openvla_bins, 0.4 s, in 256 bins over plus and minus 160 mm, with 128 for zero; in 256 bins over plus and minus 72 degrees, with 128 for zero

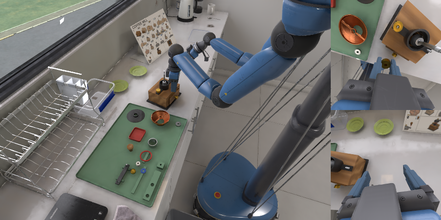R 114 -323 1345, -65 43 63, 20 -70 69, 94. L 49 -124 1147, -1 70 71, 17 -70 69, 25. Base. Camera 1737, 1 -70 -71

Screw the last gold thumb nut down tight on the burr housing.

128 128 128 128 128 128 255 143 88 165 128 109 109 0 128 128 128
